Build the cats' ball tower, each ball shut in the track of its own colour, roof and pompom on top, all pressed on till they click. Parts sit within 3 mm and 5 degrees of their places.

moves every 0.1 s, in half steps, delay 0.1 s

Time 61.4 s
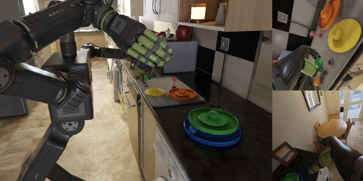C523 R516527379576561522528500404096t515488623i521606624m504606625r487607622l472604602e428527338 L518615595507589545400504507031t515479625i524432626m506433625r490460559l479460554e417567591

L507494481t502484496l500499498
L516484448500504500500t502483496i498510497
L524478419502510501500m500507498r499499499l500499499e538496504
L530476404502514501500i498511497e547494502
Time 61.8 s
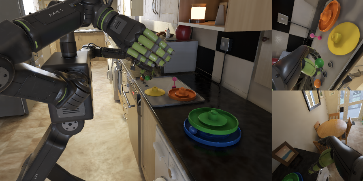C523 R516527379576561522528500404096t515488623i521606624m504606625r487607622l472604602e428527338 L521613587508589544401505509031t515478624i524432626m506433625r490459557l479459552e422567591

L532476397502518499500t502483496e556494501
L532480397502520499500t502482496r500499499e559496497
L532482397501524498500e564496494
L531482394501526498500r500499499e565496489
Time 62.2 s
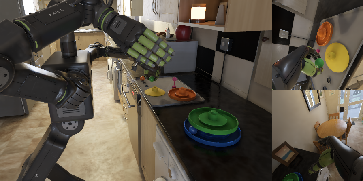C523 R517528379576561522528500404096t515488623i521606624m504606625r487607622l472604602e428527338 L528609565515588544403505523031t515478624i524432626m506433625r490458556l478459551e435566590

L530484396502526499500e568494485
L532484397502528499500e569492483
L532486397502528499500e572494478
L530488396501528498500e571494474
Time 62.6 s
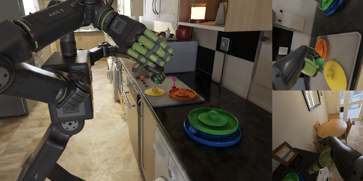C523 R517528379576561522528500404096t515488623i521606624m504606625r487607622l472604602e428527338 L535605542525587542410505543031t515478624i524432626m506433625r490457556l478459551e451565586

L530490398501530498500
L532490397503530497500
L530492398503530497500
L530490398501530498500e569492452
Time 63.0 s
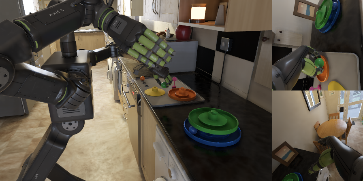C523 R517528379576561522528500404096t515488623i521606624m504606625r487607622l472604602e428527338 L543603519535586537422506562031t515478624i524432626m506433625r490457556l478459551e467564578

L530492398501528498500e565488451
L530494396501528496500
L530494398501528496500t503482496
L531496399501526498500
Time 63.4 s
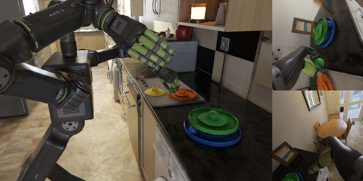C523 R517528379576561522528500404096t515488623i521606624m504606625r487607622l472604602e428527338 L550602496544585529437506577031t515478624i524432626m506433625r490457556l478459551e481562566

L531498401501524498500
L530500398501524496500e550494429
L530502398501522496500e547498424
L530502398501520498500e545504417
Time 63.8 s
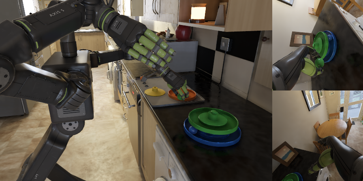C523 R517528379576561522528500404096t515488623i521606624m504606625r487607622l472604602e428527338 L558602473550584522452505588031t516478625i524432626m506433625r490457556l478459551e493562550

L529506400501514498500e540502411
L530510403501508498500
L525512416
L518510434
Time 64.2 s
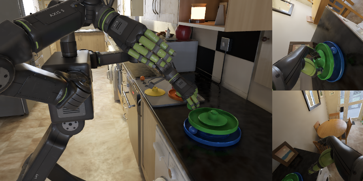C523 R517528379576561522528500404096t515488623i521606624m504606625r487607622l472604602e428527338 L564604453551584518460504592031t516478625i524432626m506433625r490457556l478459551e499563535

L510508461
L504502486
hold
hold
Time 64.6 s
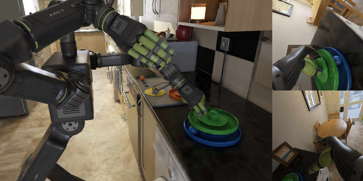C523 R517528379576561522528500404096t515488623i521606624m504606625r487607622l472604602e427526338 L567606442552584518460505592031t516478625i524432626m506433625r490457556l478459551e502564525

hold
hold
hold
L495498503
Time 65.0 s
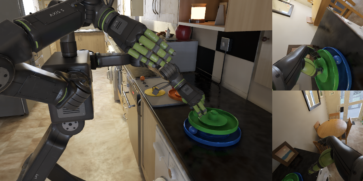C523 R517528379576561522528500404096t515488623i521606624m504606625r487607622l472604602e427526338 L567606443552584518460505592031t516478625i524432626m506433625r490457556l478459551e502564525

hold
hold
hold
hold
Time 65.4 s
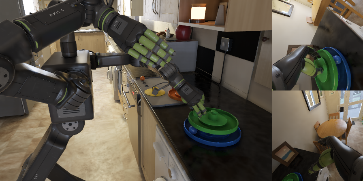C523 R517528379576561522528500404096t515488623i521606624m504606625r487607622l472604602e427526338 L567606443552584518460505592031t516478625i524432626m506433625r490457556l478459551e502564526

L496518499
L496538499
L496542499
L498532501
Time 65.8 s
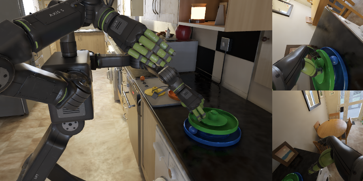C523 R517528379576561522528500404096t515488623i521606624m504606625r487607622l472604602e427526338 L567613442552584518460505592031t516478625i524432626m506433625r490457556l478459551e502568525

L498518501
hold
L496498501
hold
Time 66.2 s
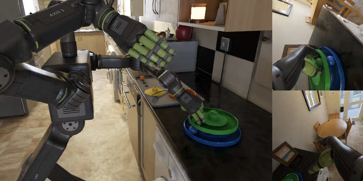C523 R517528379576561522528500404096t515488623i521606624m504606625r487607622l472604602e427526338 L567615442552584518460505592031t516478625i524432626m506433625r490457556l478459551e502570525

Lt501486497i499509498m500505498
L496500501t500495499i500503499m500502499
Lt500501500i500499500m500499500
L498498501t501503500i500497500m500497500
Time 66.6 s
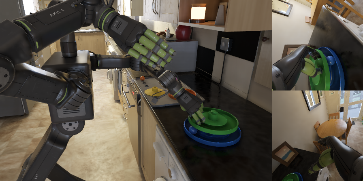C523 R517528379576561522528500404096t515488623i521606624m504606625r487607622l472604602e427526338 L567616442552584518460505592033t515479624i524431626m506432625r490457556l478459551e502570525

L499494502t501505500i500495500m500495500
L499488502t501513499i499484499m500484499r500500503l500501502
L500484506t500509500i499487500m500487500r500501504l501502505
L501474521t499505500i499492500r500502507l500501504
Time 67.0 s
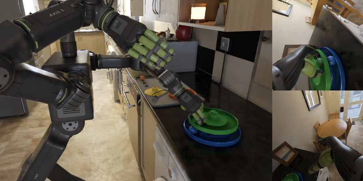C523 R517528379576561522528500404096t515488623i521606624m504606625r487607622l472604602e427526338 L567614443552584518460505592056t516490624i524418626m506419625r490458558l478460553e502569525

L500464537500498500500i500499500r500501504
L502456561500492500500r500499503l500500502e491468541
L503454580500486500500t500499500r500500502
L503460590498484501500r500500502
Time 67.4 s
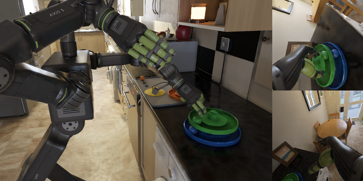C523 R517528379576561522528500404096t515488623i521606624m504606625r487607622l472604602e427526338 L568607452551583520457505590058t515490624i524417626m506417625r490458563l478460556e501565531

L503468596498482501500l500500502
L504478600499480502500r500500502
L503486598499480502500r500501501e472486557
L504492600499478502500r500501501l501500501
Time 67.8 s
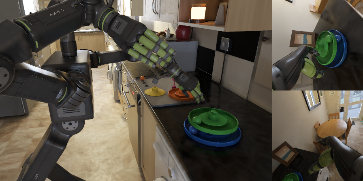C523 R517528379576561522528500404096t515488623i521606624m504606625r487607622l472604602e428526338 L568601474547584526444506583058t515489624i524417626m506417625r490459565l478460558e496562545

L505496599499478502500
L504502600499478502500
L504506600499478502500l500501501
L504510600499478502500
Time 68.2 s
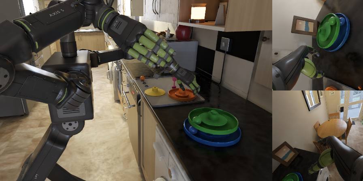C523 R517528379576561522528500404096t515488623i521606624m504606625r487607622l472604602e428527338 L569601496541585533432505573057t515489624i524417626m506417625r490460566l479460559e489562557

L504512600498478501500e469506539
L505514599498480501500e470502535
L505516599499480502500
L505520599499482502500
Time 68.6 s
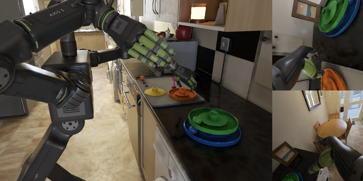C523 R517528379576561522528500404096t515488623i521606624m504606625r487607622l472604602e428526338 L571605521533586538419505559057t515489624i524417626m506417625r490460566l478461560e480564568

L505522599499486502500
L503522596500488500500
L501524589500492500500
L502520571
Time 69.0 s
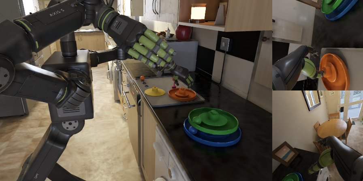C523 R517528379576561522528500404096t515488623i521606624m504606625r487607622l472604602e428527338 L572611541529587540414504552057t515489624i524417626m506417625r490460566l478461560e473567574

L502514554
L500506529
hold
L498498499
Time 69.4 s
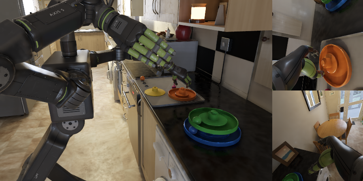C523 R517528379576561522528500404096t515488623i521606624m504606625r487607622l472604602e428526338 L572613549529587540414504551057t515489624i524417626m506417625r490460566l478461560e471568576

hold
L498502499e502492501
L503520503
L506536508
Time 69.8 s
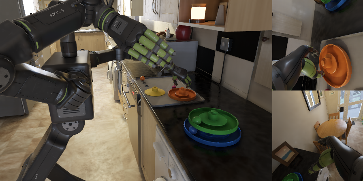C523 R517528379576561522528500404096t515488623i521606624m504606625r487607622l472604602e428527338 L572614549529587541414505551057t515489624i524417626m506417625r490460566l478461560e471567576

L505542505
L501540502
L499522502
hold
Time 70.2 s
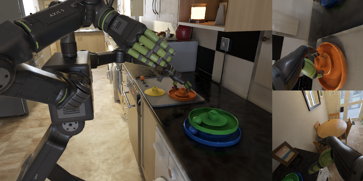C523 R517528379576561522528500404096t515488623i521606624m504606625r487607622l472604602e427527338 L573623550529587541414504551057t515489624i524417626m506417625r490460566l478461560e472572575

hold
hold
Lt500495500i500505500m500505500
L500498500
Lt500495500i500505500m500505500
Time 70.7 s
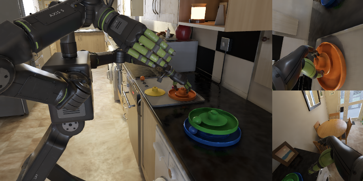C523 R517528379576561522528500404096t515488623i521606624m504606625r487607622l472604602e427527338 L573623550529587541414504551051t515486624i524421626m506420625r490460566l478461560e472572575

Lt500496500i500505500m500505500
Lt500496500i500505500m500505500
Lt500496500i500505500m500505500
Lt500496500i500506500m500505500
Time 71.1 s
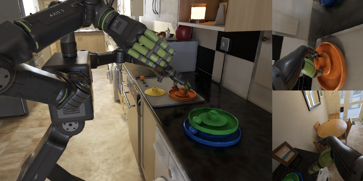C523 R517528379576561522528500404096t515488623i521606624m504606625r487607622l472604602e427527338 L574623550529587541414504551042t515483624i524426626m506425625r490460566l478461560e472572575

Lt500501500i500503500m500505500
L498494501t500494499i500503499m500503499l501500499
L498486501t501481496i499508498m500507497r500500498l501499498
L498474501t502470492i499512497m500511496r500500497l501500497
L498464499t503469491i498514496m500512495r500500497l501500497
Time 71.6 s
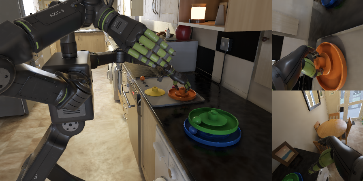C523 R517528379576561522528500404096t515488623i521606624m504606625r487607622l472604602e427527338 L573622550529587541414504551038t515481624i524428625m506428625r490460565l479461559e472571575

L498456499t503469491i498516496m499514495r500500497l501500497
L498454499m499515495r500500497
L498462499r500500497l500500498
Lr500500497l500500498
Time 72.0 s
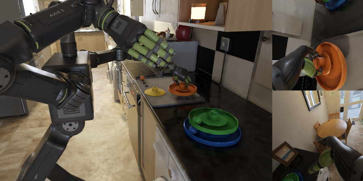C523 R517528379576561522528500404096t515488623i521606624m504606625r487607622l472604602e427527338 L573612550529587541414505551036t515480624i524429625m506429625r490460561l479461555e471567575

hold
Lr500499497l500499498
hold
L500490484500502500500
L504476455500504500500m500514496r499499499l500499499
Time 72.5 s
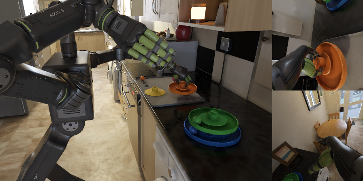C523 R517528379576561522528500404096t515488623i521606624m504606625r487607622l472604602e427527338 L573612550529587541414504551036t515480624i524429625m506429625r490459557l479460552e472567575

L507466427500508500500e529482477
L507464411500514500500e533480471
L509464405499518502500m500514495r500498499l500499499e536482466
L507468405499520502500e540484461
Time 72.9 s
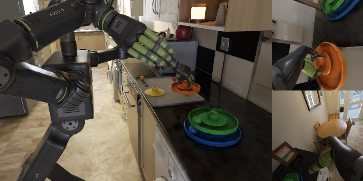C523 R517528379576561522528500404096t515488623i521606624m504606625r487607622l472604602e428527338 L576605533532587538419504558036t515480624i524429625m506429625r490459557l478459552e479564569

L509466405498520499500e535484462
L510470403498522501500e537484456
L510472403498524501500
L508476403499524502500
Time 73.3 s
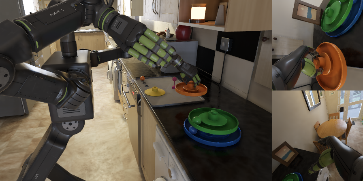C523 R517528379576561522528500404096t515488623i521606624m504606625r487607622l472604602e428527338 L579599511536588531430504571036t515480624i524429625m506429625r490457556l478458551e487560559

L510474403500524500500
L510478403498524501500
L508480403498524501500
L508484403498524499500e533492432
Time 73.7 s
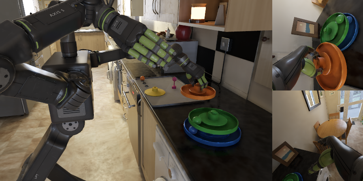C523 R517528379576561522528500404096t515488623i521606624m504606625r487607622l472604602e428527338 L582595489540589524444503582036t515480624i524429625m506429625r490457556l478458551e495559546

L508488401498522499500
L510490403500518500500
L510498401498514501500
L509504405498510499500
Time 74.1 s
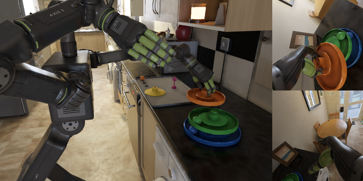C523 R517528379576561522528500404096t515488623i521606624m504606625r487607622l472604602e427527338 L584593466542589517457503590036t515480624i524429625m506429625r490457556l478458551e501559529

L505508419500506500500
L504512441
L501510465
L499502487499500498500
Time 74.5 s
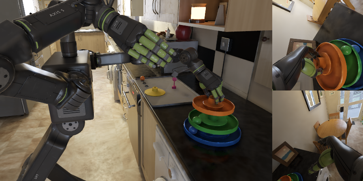C523 R517528378576561522528500404096t515488623i521606624m504606625r487607622l472604602e427526338 L586596450542589515460503592036t515480624i524429625m506429625r490457556l478458551e503561515

L498496499
hold
hold
L498500501501500498500e501494498
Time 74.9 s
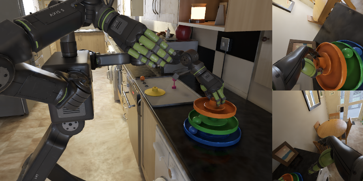C523 R517528379576561522528500404096t515488623i521606624m504606625r487607622l472604602e427526338 L587596449543589515460504592036t515480624i524429625m506429625r490457556l478458551e503561515

L498504501501500496500
L497506503
L497510503
L497510503
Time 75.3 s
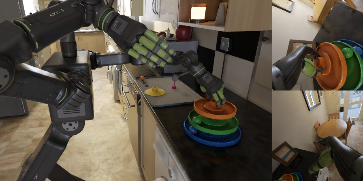C523 R517528379576561522528500404096t515488623i521606624m504606625r487607622l472604602e427527338 L587598449544588515460504592036t515480624i524429625m506429625r490457556l478458551e503561516

L498506501
L498504501
L498504501
L498502501
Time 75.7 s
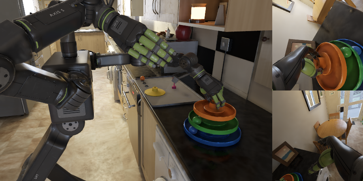C523 R517528379576561522528500404096t515488623i521606624m504606625r487607622l472604602e427527338 L587600449544588515460504592036t515480624i524429625m506429625r490457556l478458551e503562516

hold
hold
L498502501
L498508501
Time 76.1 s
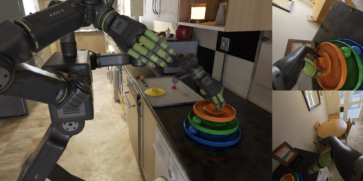C523 R517528379576561522528500404096t515488623i521606624m504606625r487607622l472604602e427527338 L587601449544588515460504592036t515480624i524429625m506429625r490457556l478458551e503563516

L498508501
L498510501
L498512501
L499512502
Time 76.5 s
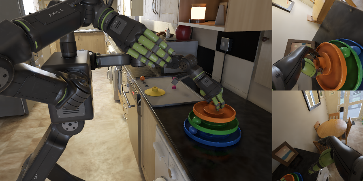C523 R517528379576561522528500404096t515488623i521606624m504606625r487607622l472604602e428527338 L587601449545588515460505592036t515480624i524429625m506429625r490457556l478458551e503563516

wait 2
L498506501
L498500501
L498496501
L498492501
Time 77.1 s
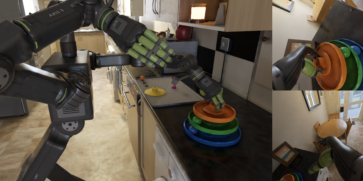C523 R517528379576561522528500404096t515488623i521606624m504606625r487607622l472604602e427527338 L587601449544588515460504592036t515480624i524429625m506429625r490457556l478458551e503563516

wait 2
L496496501t502476494i498511497m500511496
L496498501t500492499i499504499m500504499
Lt500501500i500499500m500499500
L496494501t500503500i500497500m500497500
